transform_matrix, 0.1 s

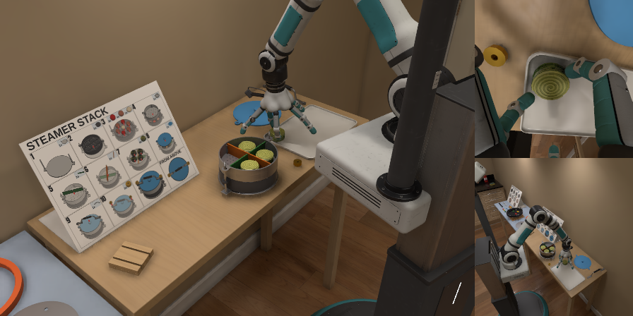R 527 33 919, -4 -10 -99, -42 -90 11, 158, tips 0 -119 127, 35 -12 147, 69 95 129, -69 95 129, -35 -11 147. Base. Camera -522 874 1763, 68 -44 -58, -55 -83 -2
matrix: 0.907 -0.418 -0.043 0.527 -0.420 -0.902 -0.097 0.033 0.001 0.106 -0.994 0.919; gripper: 0.158; thumb: 0.000 -0.119 0.127; index: 0.035 -0.012 0.147; middle: 0.069 0.095 0.129; ring: -0.069 0.095 0.129; little: -0.035 -0.011 0.147
base: 0.000 0.000 0.000

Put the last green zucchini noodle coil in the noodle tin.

matrix: 0.908 -0.418 -0.043 0.527 -0.420 -0.902 -0.097 0.034 0.002 0.106 -0.994 0.916
